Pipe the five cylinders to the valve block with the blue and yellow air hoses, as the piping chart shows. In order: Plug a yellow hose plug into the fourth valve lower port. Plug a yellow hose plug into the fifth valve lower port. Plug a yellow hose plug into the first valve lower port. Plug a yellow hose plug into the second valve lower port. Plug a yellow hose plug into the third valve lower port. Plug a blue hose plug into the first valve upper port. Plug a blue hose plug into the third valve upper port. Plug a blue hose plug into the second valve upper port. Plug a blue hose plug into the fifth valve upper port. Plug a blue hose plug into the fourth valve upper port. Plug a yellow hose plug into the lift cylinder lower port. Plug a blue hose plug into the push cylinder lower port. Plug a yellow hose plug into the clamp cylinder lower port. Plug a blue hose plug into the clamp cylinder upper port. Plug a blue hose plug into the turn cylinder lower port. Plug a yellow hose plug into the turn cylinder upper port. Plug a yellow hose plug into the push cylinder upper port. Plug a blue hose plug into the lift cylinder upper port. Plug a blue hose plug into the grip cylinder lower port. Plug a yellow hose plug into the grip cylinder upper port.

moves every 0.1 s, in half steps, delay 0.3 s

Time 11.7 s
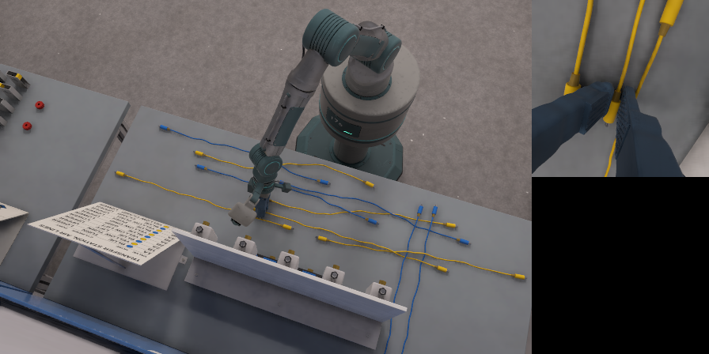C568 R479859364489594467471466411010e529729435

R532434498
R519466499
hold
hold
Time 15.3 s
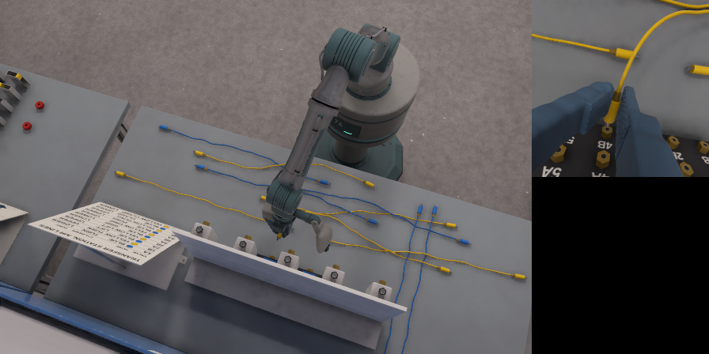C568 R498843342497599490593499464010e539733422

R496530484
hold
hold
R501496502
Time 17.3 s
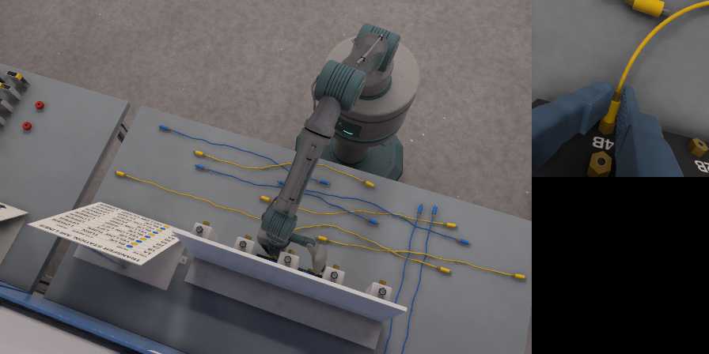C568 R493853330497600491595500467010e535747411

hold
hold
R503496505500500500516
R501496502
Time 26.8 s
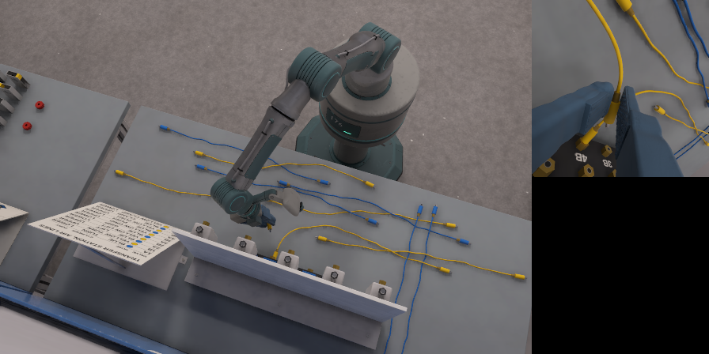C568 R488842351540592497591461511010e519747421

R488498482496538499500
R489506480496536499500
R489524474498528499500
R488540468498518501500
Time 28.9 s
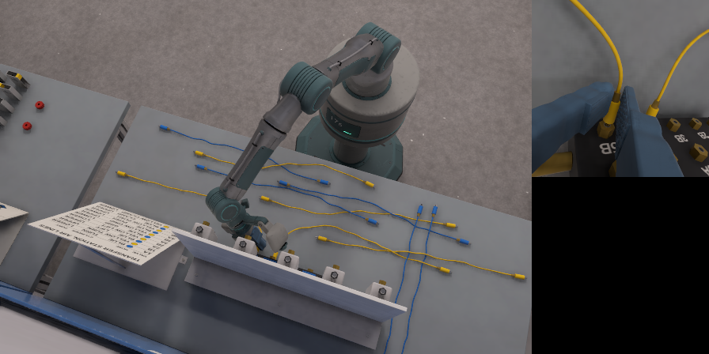C568 R481853336536591478588459474010e515757417

R500498500
R503498505
R504498507
hold
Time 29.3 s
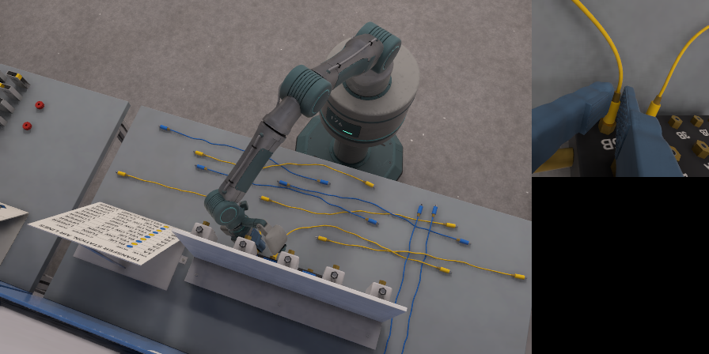C568 R481853335536591478588459474010e514758416

hold
R503498505500500500516
hold
R501498502
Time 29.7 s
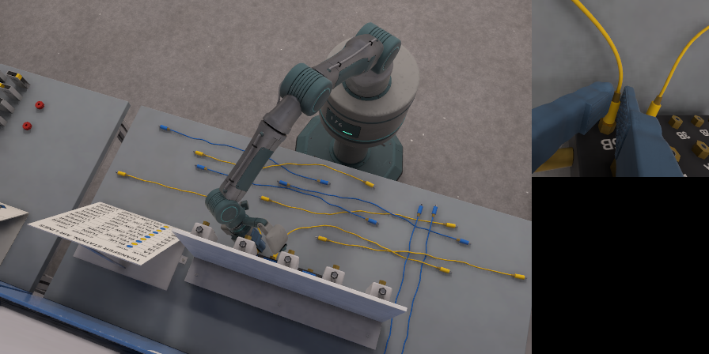C568 R481853335535591477588460474010e515757417

hold
R501498498
R504498501
R506494508
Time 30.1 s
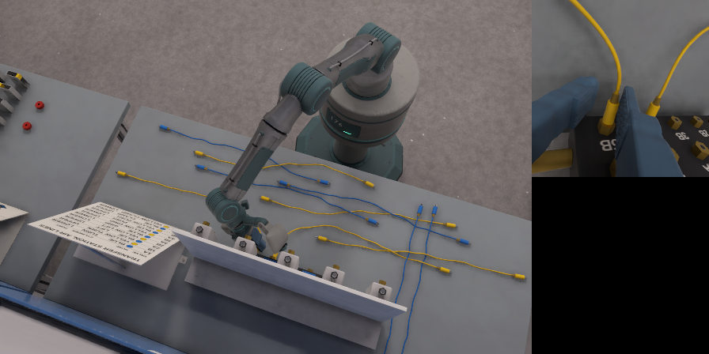C568 R481853335535591477588460474026e515757417

R509484519
R513462535
R518442549
R527434553502506501500
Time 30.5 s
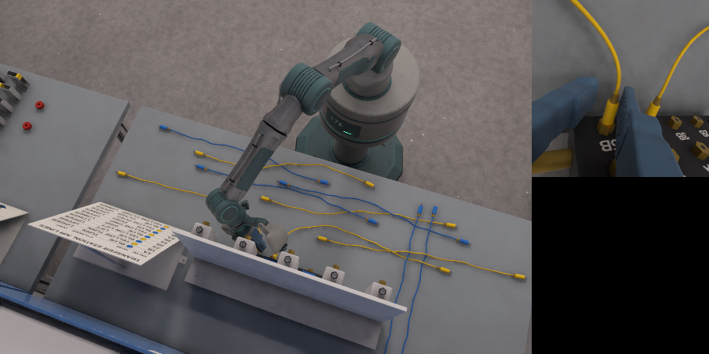C568 R481852335535591477588460474026e516755418

R532442548502514499500
R539464532502526499500
R543484518504534499500
R548498507504540499500
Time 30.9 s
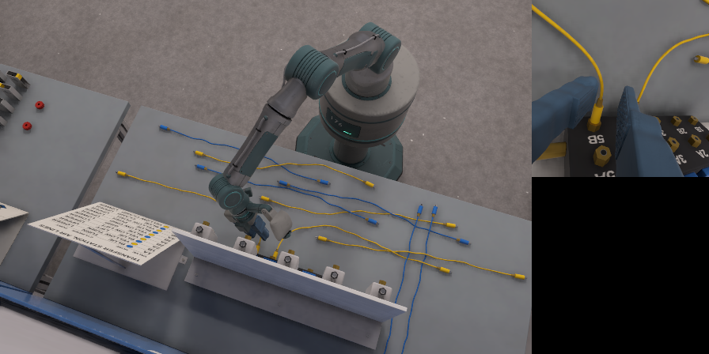C568 R485842344534591477587460472026e521741426

R547500503504542501500
R547498503504542501500
R547498503504542501500
R548498501502542499500
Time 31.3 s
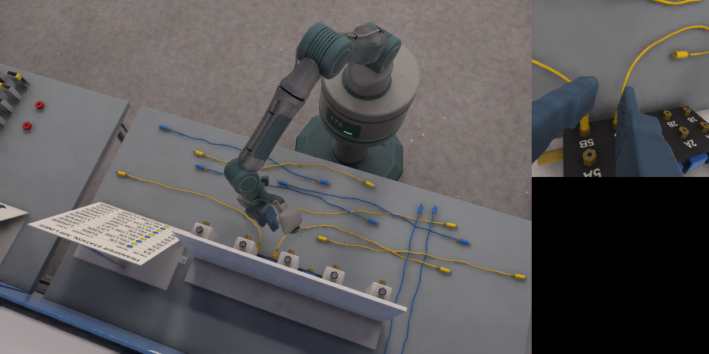C568 R494839347528591471577460451026e529732431

R548500501502542499500
R548498501502540499500
R550500499502540499500
R548500499502542499500
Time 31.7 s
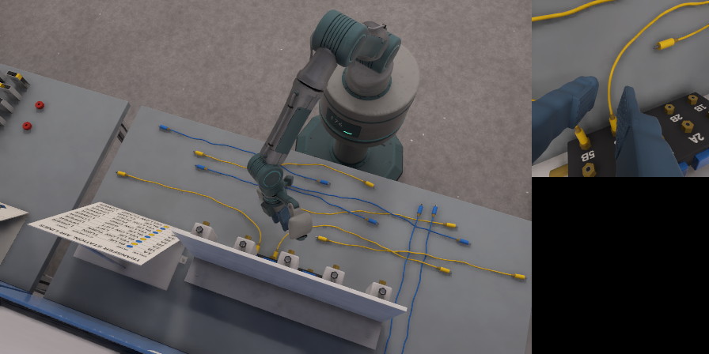C568 R503840347519592466559462429026e537726434

R546500498502542499500
R546500498502542499500
R546500498502542499500
R547500496503542497500
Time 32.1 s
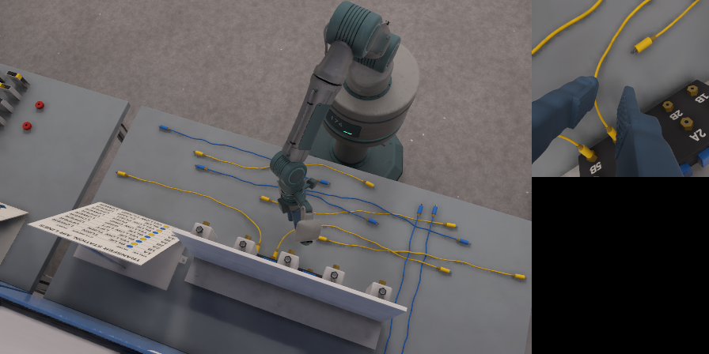C568 R512840347510593464536463414026e545721436

R547498496503542497500
R546500492503542497500
R544502490501542498500
R538508484501538498500
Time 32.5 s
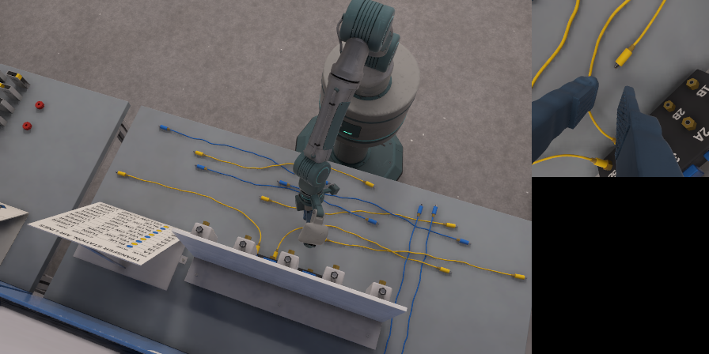C568 R521841346501593464509464407026e552719436

R532516482501534498500
R520530487501522498500
R512538495501512498500
R502526501
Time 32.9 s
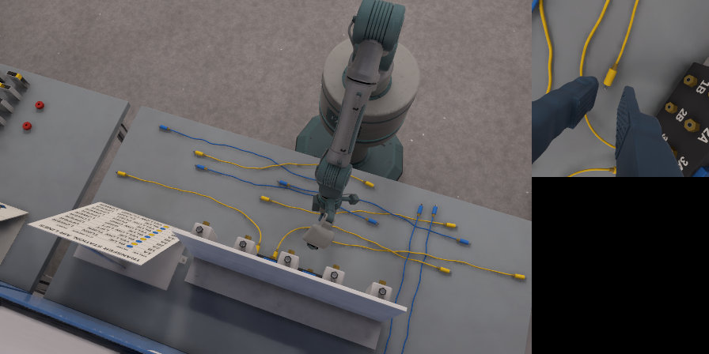C568 R530842343493594466483465408026e557720433

R501508502500502500500
R499496502
hold
hold
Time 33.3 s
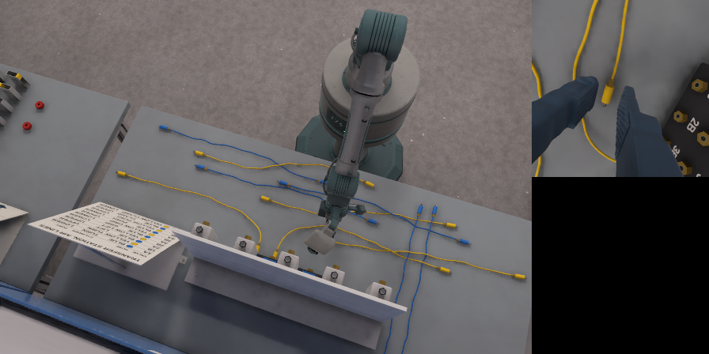C568 R532849341491594467475466409026e557722429

R499498502
hold
R499498504
hold
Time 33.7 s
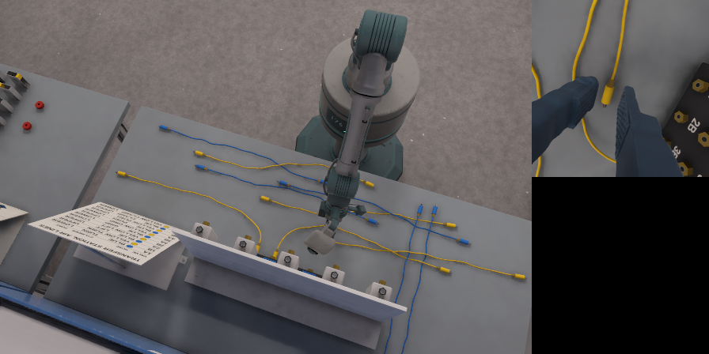C568 R532849341491594467475466409026e557722429

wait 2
R497518495500500500488
R495538488
R494548490
R499538498498500499500
R499528504
R499522504
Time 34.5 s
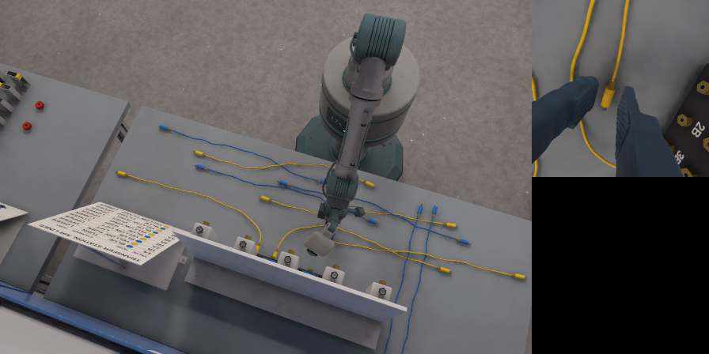C568 R531854340491594468475466409020e555726425

R499514504
hold
hold
hold
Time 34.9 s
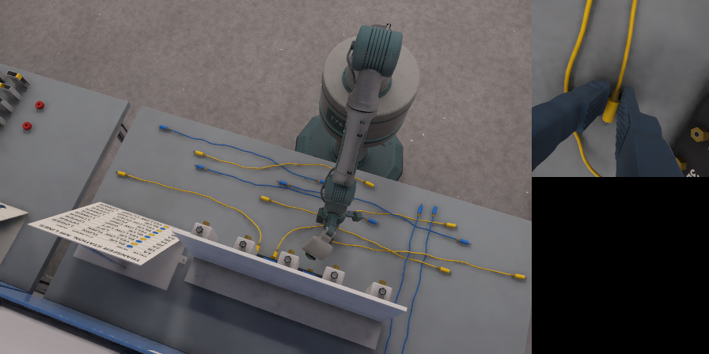C568 R531859340491594467475466410013e554728422

R499504502500500500493
R499504502500500500493
R499504502500500500494
R499504502500500500495
R503484505500500500495
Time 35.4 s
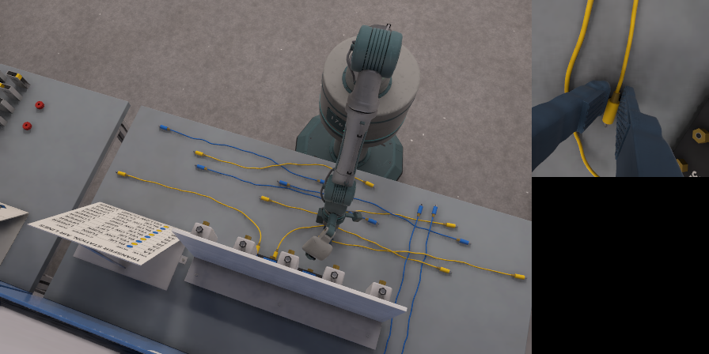C568 R531859340491594467475466410011e554728422

R510452507500500500495
R520420512500500500500
R528410518
R526432518
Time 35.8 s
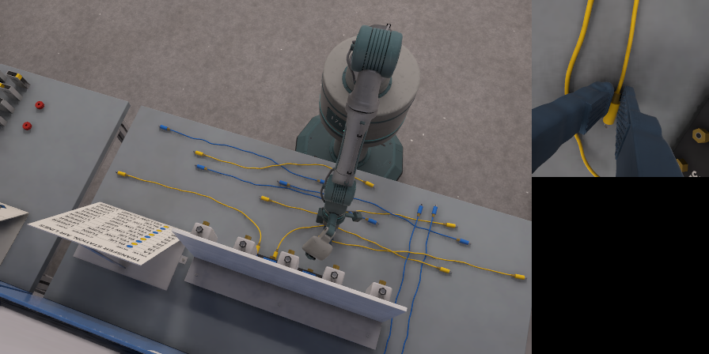C568 R531858340491594467475466410010e555726424

R514466510
R503492503
R500498500
hold
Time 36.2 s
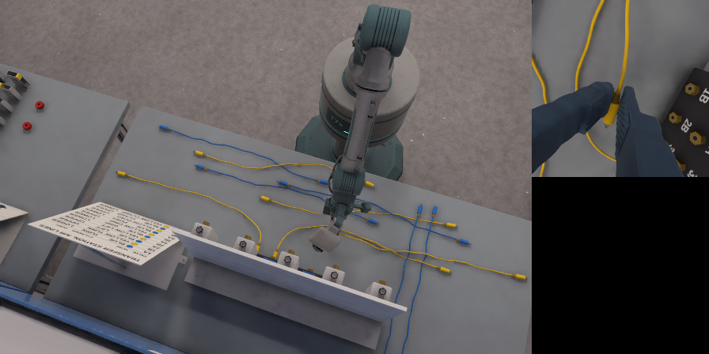C568 R536843343490594467475465410010e560719433

hold
hold
R505498520506486500500
R513496537513470499500
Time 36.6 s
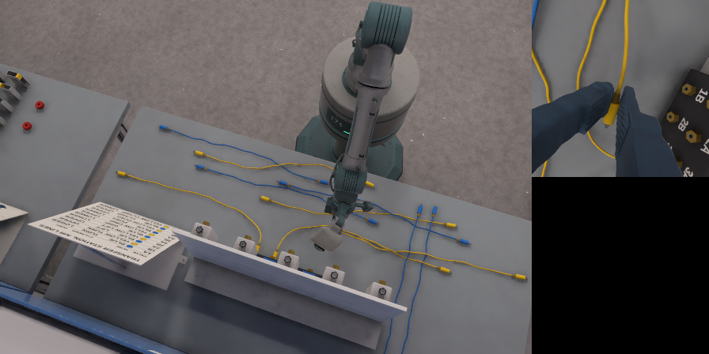C568 R536843342491594467475466409010e560719433

R516496548515462500500
R518494547515462500500
R516498546516462502500
R517498544516462502500
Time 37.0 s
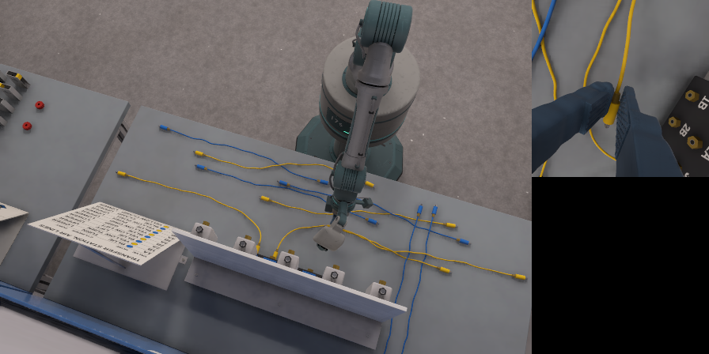C568 R538843347495596471487471405010e559718435

R518498538515462504500
R519496528515462504500
R516498509515462506500
R508498486515464506500
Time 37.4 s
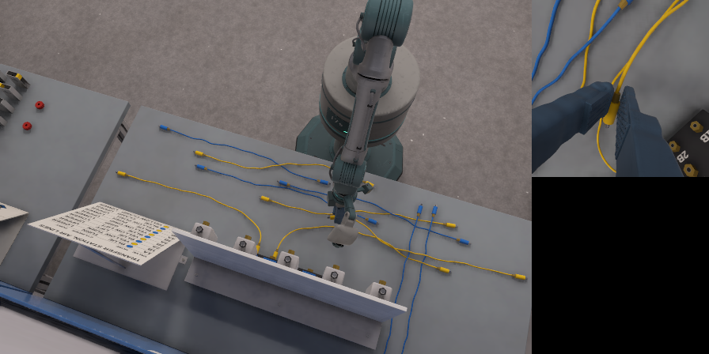C568 R541843355499598480513481403010e560717437

R500498469514464508500
R496498462514464508500
R492496460512462510500
R490496460509462511500
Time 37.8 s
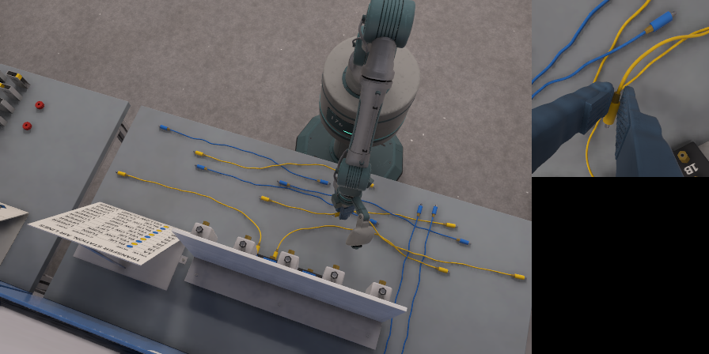C568 R544843355499600491538492408010e561720432

R490496460507464512500
R490496460509464513500
R490496460509464513500
R490496460507462512500
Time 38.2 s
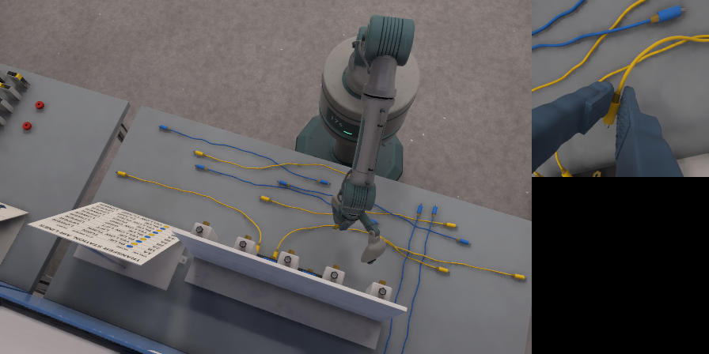C568 R542843347493600498561503421010e561725424

R488496459506464514500
R488496459504464514500
R489498457504464514500
R487504457503466513500
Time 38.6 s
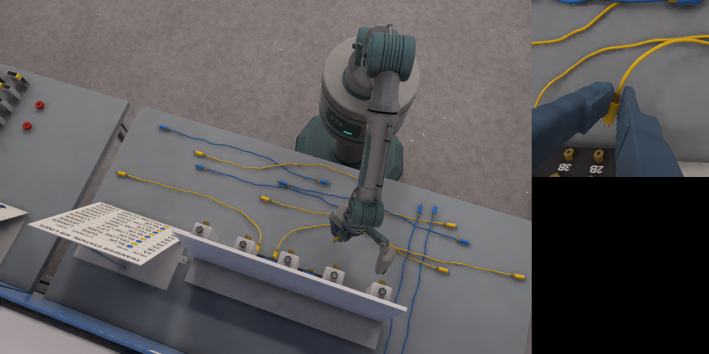C568 R540843338485599502579513440010e563730417

R485520456501474513500
R483540458500482508500
R485552463
R486552469499496502500
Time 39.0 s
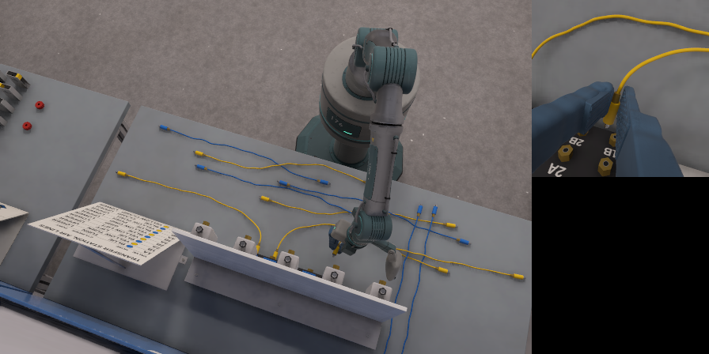C568 R538843329475597500589523460010e564736411

R492532483
R497510495
hold
hold
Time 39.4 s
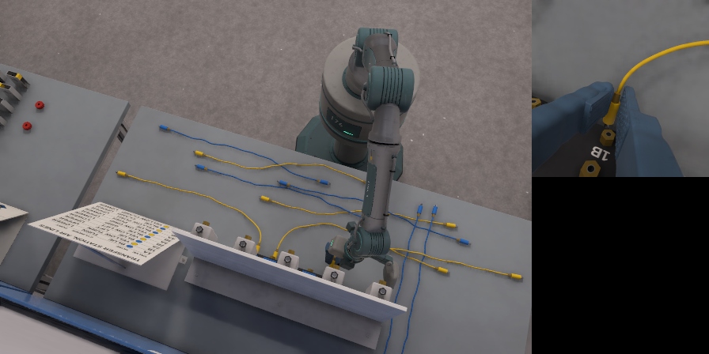C568 R535854322472596500590526466010e563745404

hold
R502496499
R504494495
R502494492
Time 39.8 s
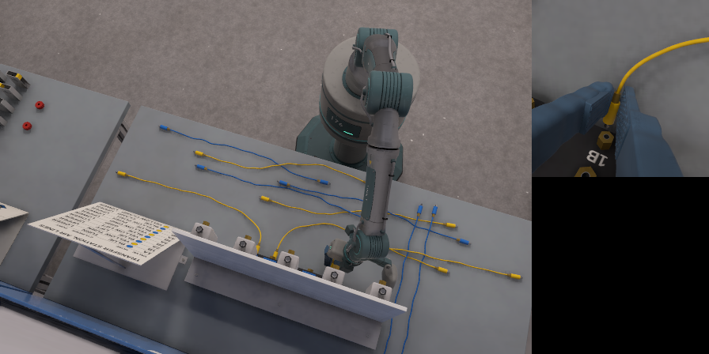C568 R535854321472596499590526466010e563744404

R498496491
R497498489
R497498489
R497496489
